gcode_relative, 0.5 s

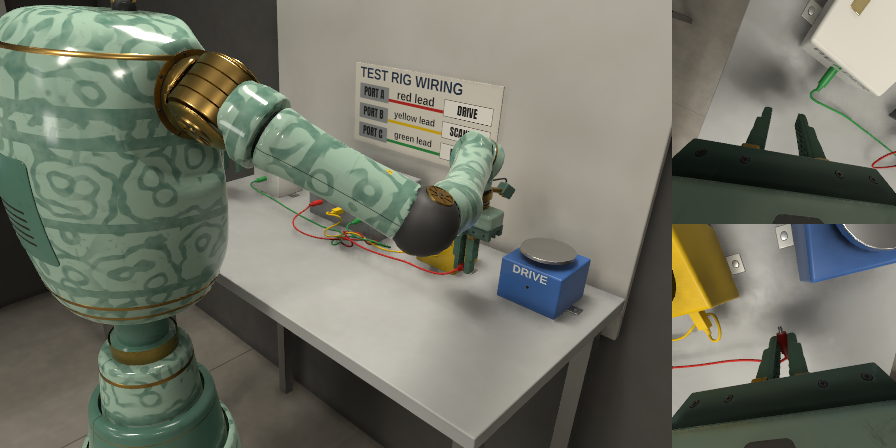R 464 -389 76, 0 0 -100, 1 -100 0, 12. L 439 329 94, 0 0 -100, 34 -94 -1, 34. Base. Camera -356 -888 584, 63 65 -42, 72 -69 1

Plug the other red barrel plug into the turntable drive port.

T1 G91 G1 X2.6 Y-36.8 Z-11.1 A0.0 B0.0 C0.0 S0.0
